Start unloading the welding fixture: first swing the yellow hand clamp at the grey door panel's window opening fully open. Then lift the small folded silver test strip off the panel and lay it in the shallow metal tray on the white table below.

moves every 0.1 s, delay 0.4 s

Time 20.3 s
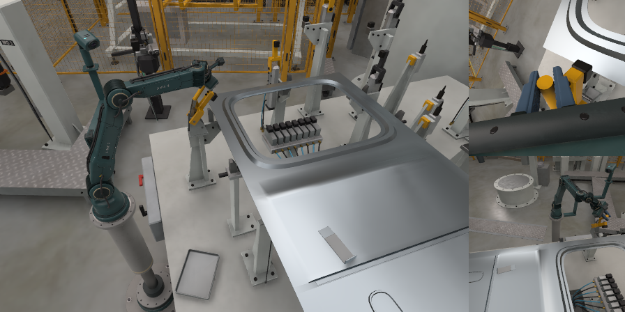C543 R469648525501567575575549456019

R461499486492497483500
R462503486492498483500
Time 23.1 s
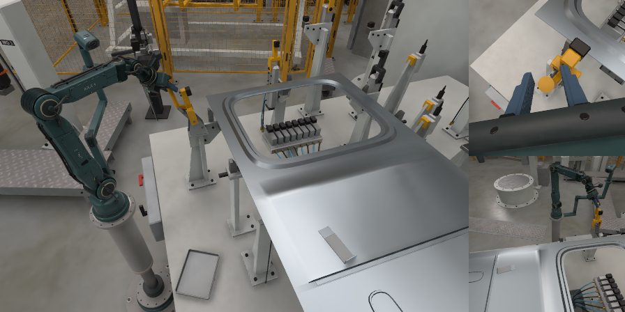C543 R434647512538573557590483461038

hold
hold
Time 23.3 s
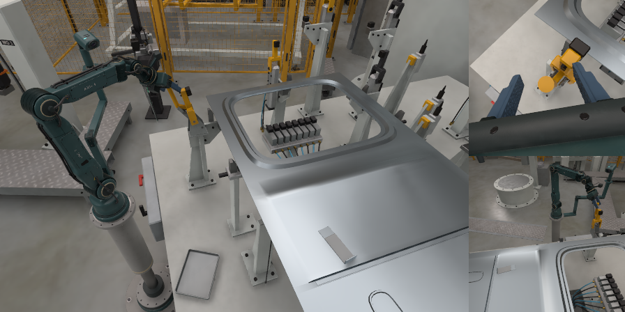C543 R433647512539573556590483460070

R500501500499500501500
R500501500499500502500
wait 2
R499500499
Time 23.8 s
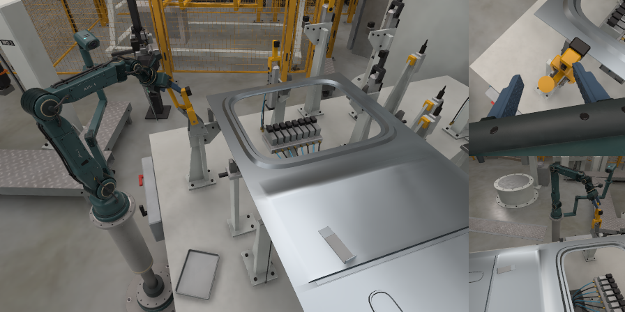C543 R433647512539573556590483460070

R495499494501501500500
R490498486501503501500
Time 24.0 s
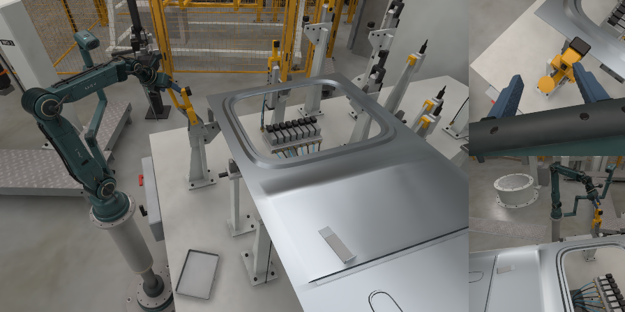C543 R433648512538574556590484460070

R490494472502508502500
R496491460503512503500
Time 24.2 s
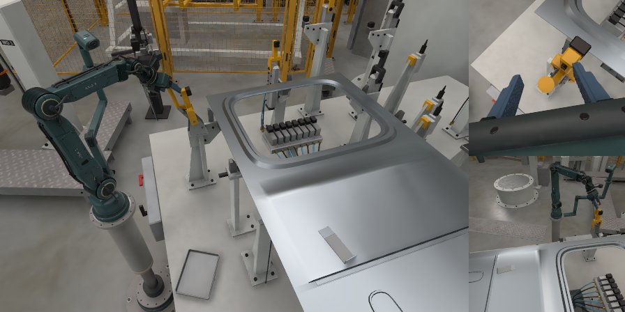C543 R433648512537574556590484460070

R513492454504514503500
R531495454504515503500
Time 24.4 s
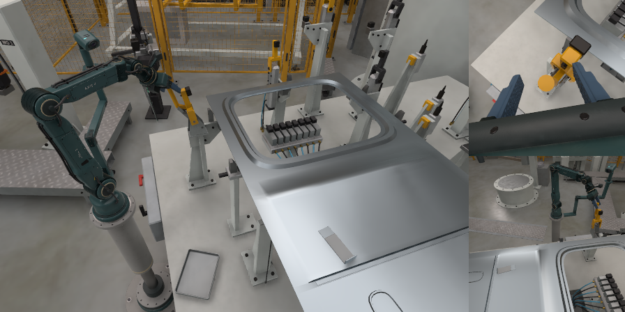C543 R433648512538574556590484460070

R544497459503515503500
R550496462503516502500
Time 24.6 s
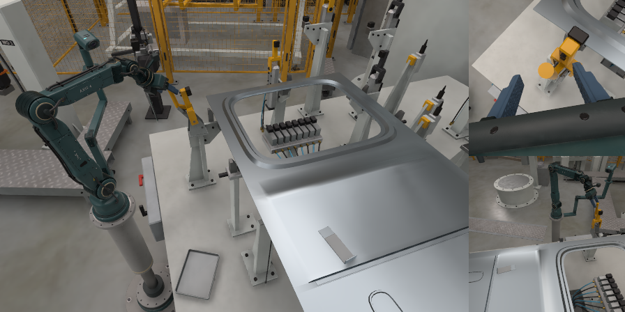C543 R431647507539574555589486456070

R554494469502516501500
R557491475502516500500
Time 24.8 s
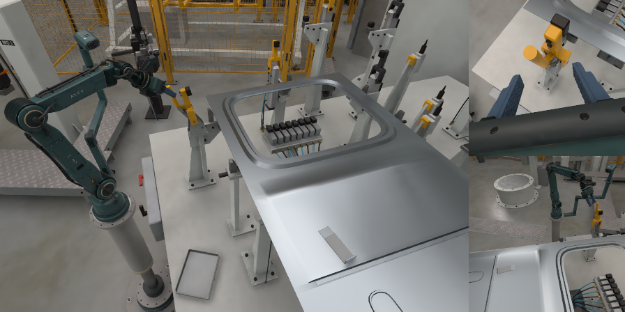C543 R432645498543573553585489448070

R559490481501515500500
R560490484501515499500
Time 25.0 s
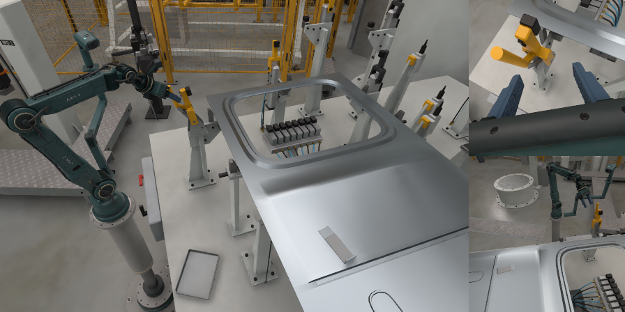C543 R440644490546573551579492439070

R561491485500515499500
R560493484500515499504
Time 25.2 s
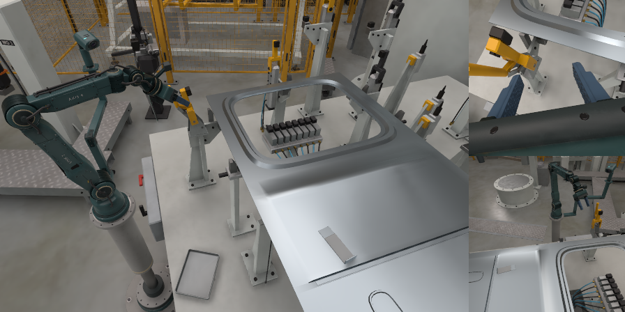C543 R450643484551572547572494431070

R559495481500515499500
R559497478501515499500
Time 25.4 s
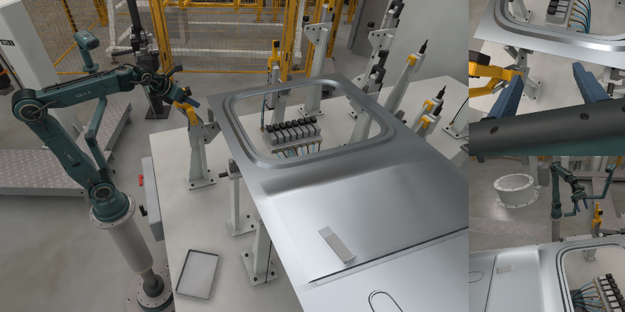C543 R461641480555572542565495424070

R558499475501514499500
R556501473500514498500
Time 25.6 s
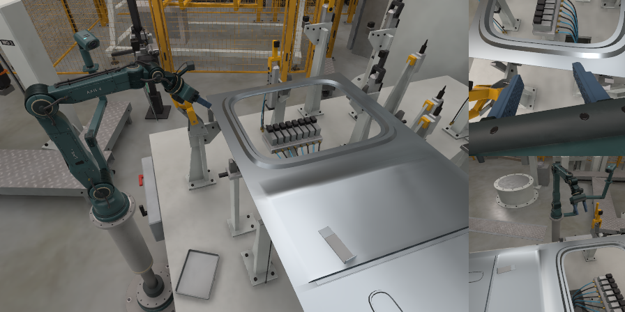C543 R473639476559572537557495418070

R554503470500514498500
R553504468500515499500
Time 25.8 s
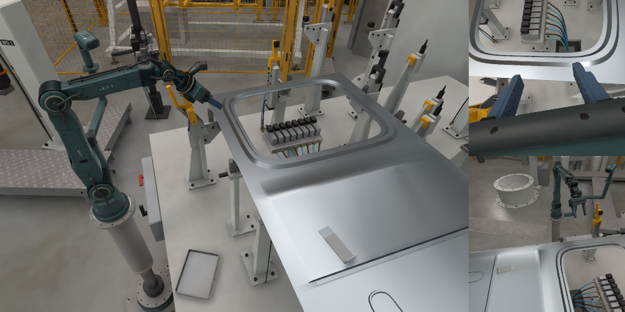C543 R484638473563572531549495413070

R552506465501515499500
R550508464500514499503
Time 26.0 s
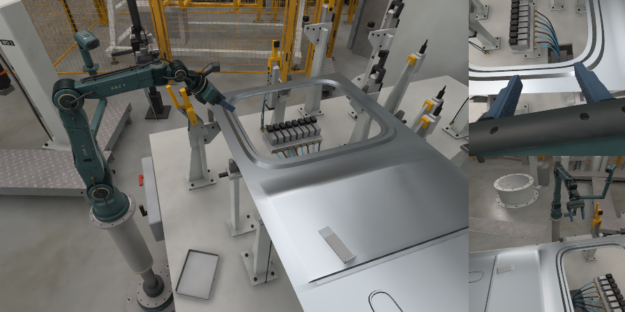C543 R496638468565571525540495409074

R548510461500514498500
R546511459500514499500
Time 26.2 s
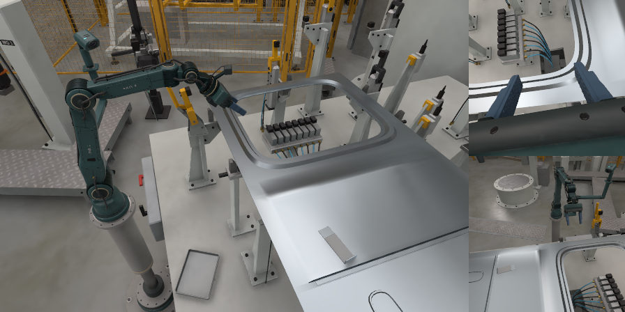C543 R506639463568571519532495405074

R543512457501514499500
R542514455501514499503
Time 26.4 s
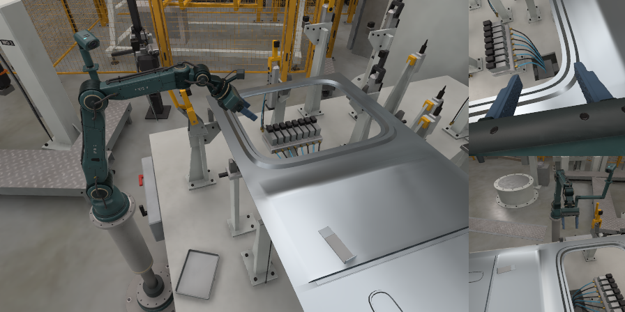C543 R513639457569571514525495403074

R538516454500514498497
R536518452500514498500
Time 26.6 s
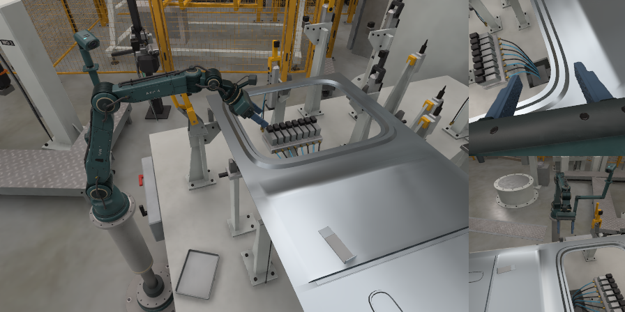C543 R525642448571570506513495401074

R533518451500514499500
R531519449501513499500
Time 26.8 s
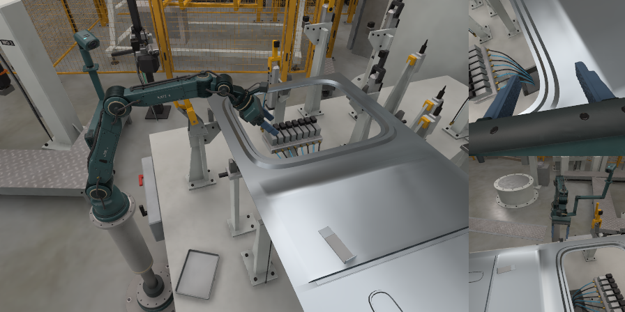C543 R534644440572570500504496400077

R527521449501513499500
R525523447501513498500
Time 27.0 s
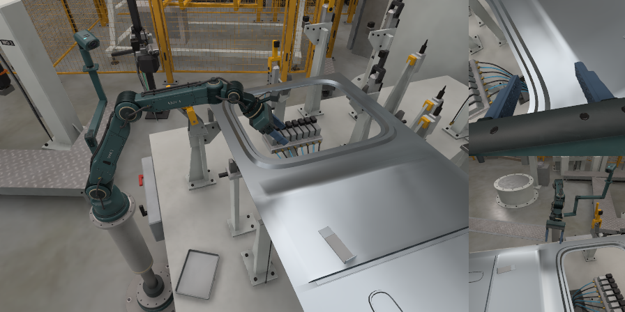C543 R541647431572569493495496400074

R522524447500514499500
R519524446500514499500
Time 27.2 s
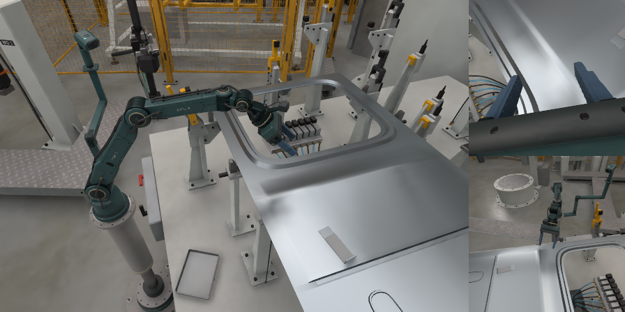C543 R548650421571569487485496401074

R516525446500513499500
R513526445501513498500
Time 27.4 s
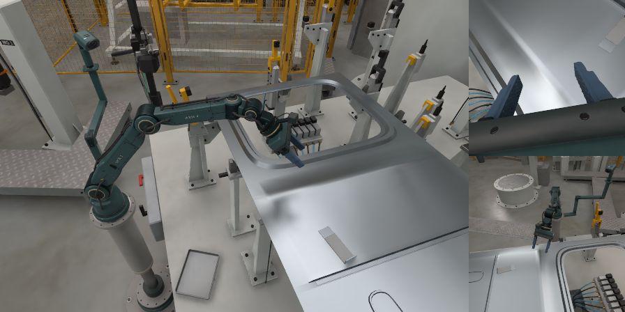C543 R553654411570569481477497403074

R510526448501512498500
R507524452500511499500
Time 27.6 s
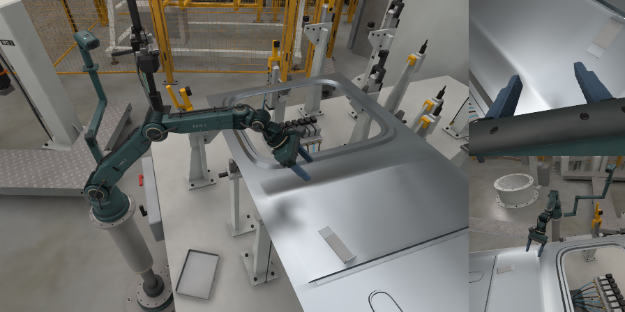C543 R557659401569568475468498405074

R504519463500509499500
R502514474500506500500
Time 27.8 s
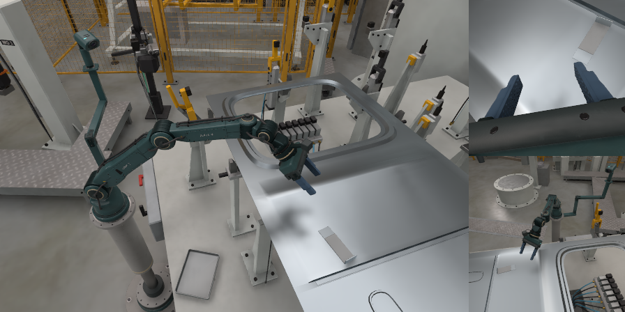C543 R561664391567568469460498408074

R501507487500503500500
R500503494
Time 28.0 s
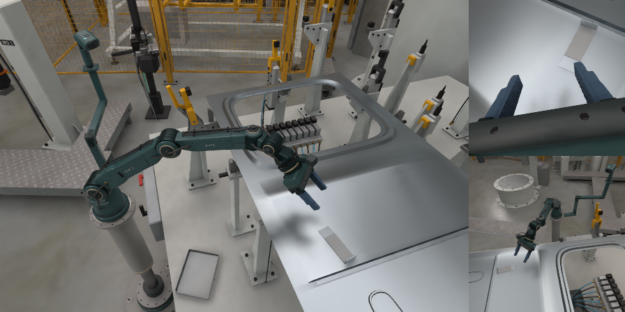C543 R563669380565567465452500412074

hold
hold
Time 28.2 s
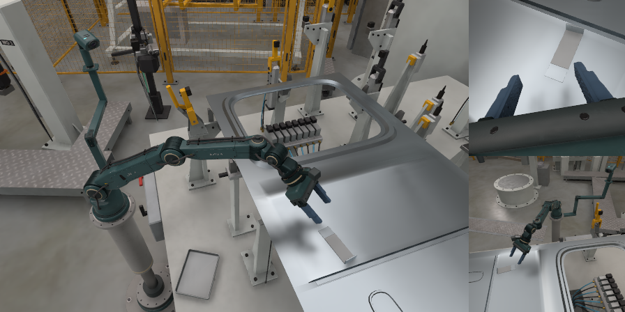C543 R563673372563567460447500415074

hold
R504504496499502498500
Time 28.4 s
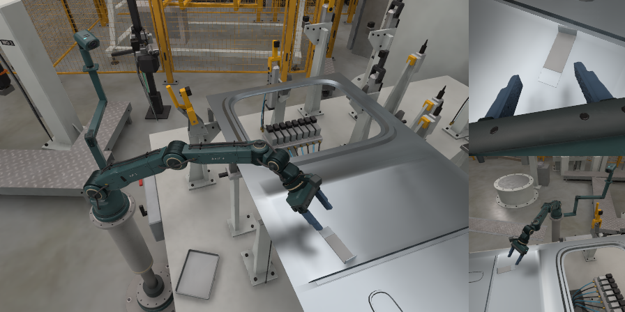C543 R564675369562567459445500417074

R509510490498503497500
R515521483497504495500
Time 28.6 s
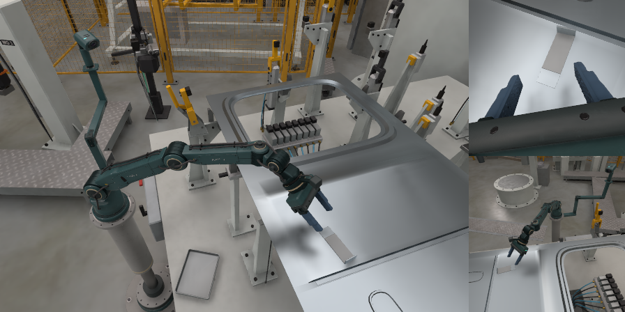C543 R563675369562567459445500417074

R519527478496504494500
R516528482497503496500
R511525489498502498500
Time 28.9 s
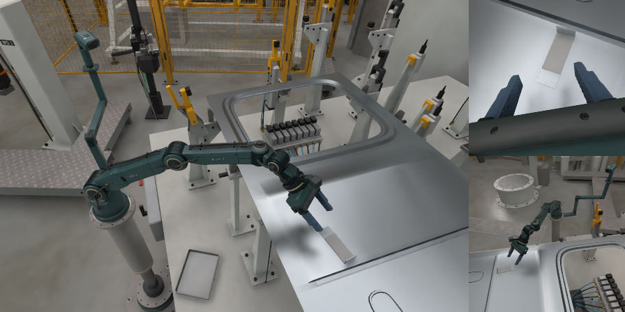C543 R564675368562566458444500417074

R505518496
R502513499
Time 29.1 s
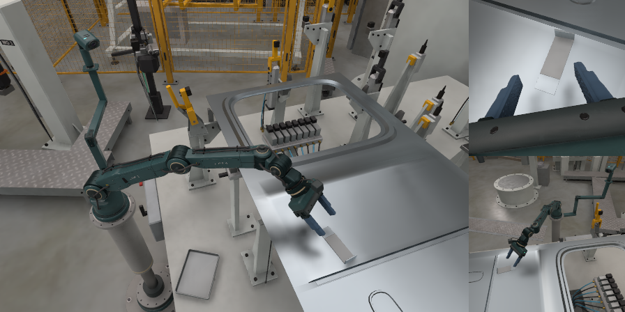C543 R566678365563564455442500419074

R500507500
hold
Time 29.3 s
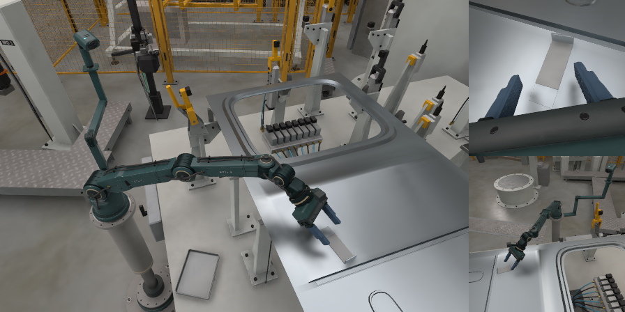C543 R569683362563561453440500420074

hold
hold
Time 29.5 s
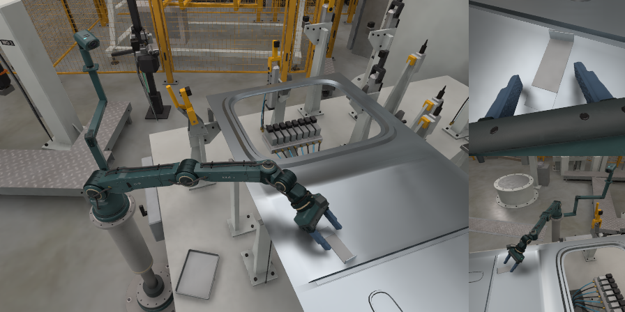C543 R571688360563560451439500421074

R500502501500500501460
R500502501500500501460
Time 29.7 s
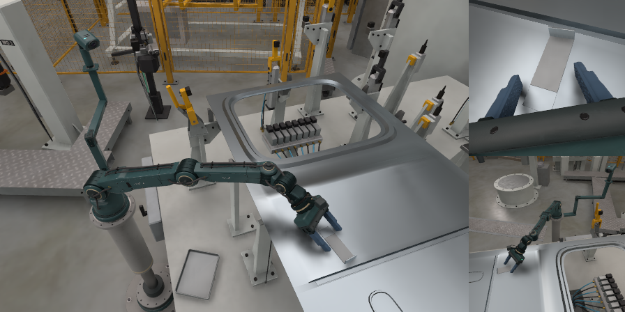C543 R571689360564560451439500420074

R500502501500500500460
R499503500501500500460
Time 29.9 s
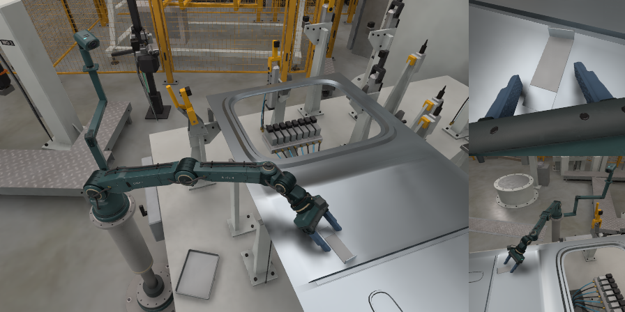C543 R571689360564560451439500421074

R499503499500500501460
R500503500500500501490
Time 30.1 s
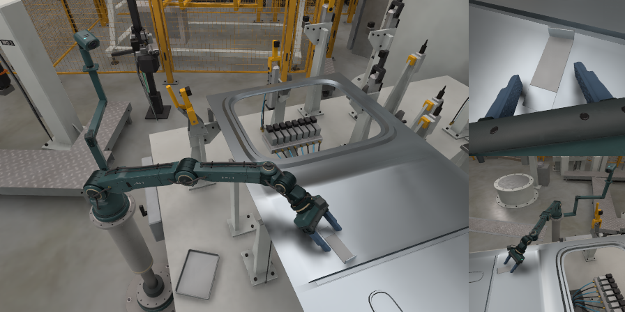C543 R571689360564560451439500421074

R500499500500500501490
R500491500500500501490
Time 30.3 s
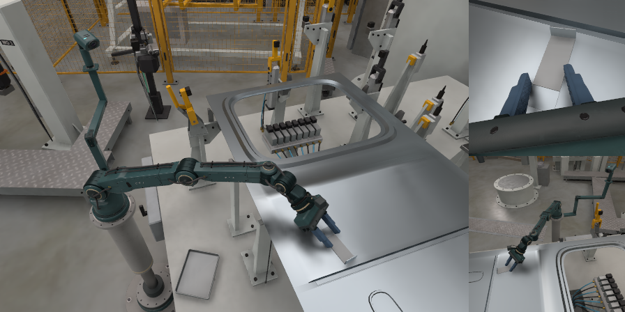C543 R571689360564559451439500421041

R497484500
R493480502
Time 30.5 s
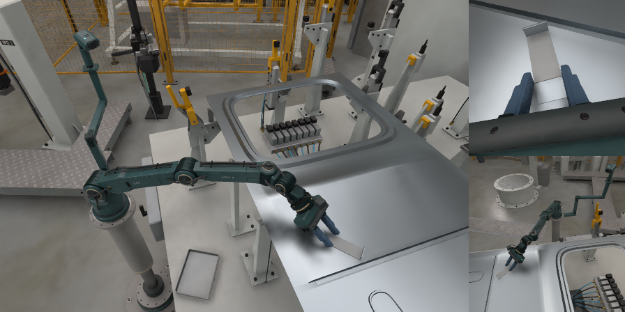C543 R571689360564560451439500420040

R489480503500500499500
R488480504
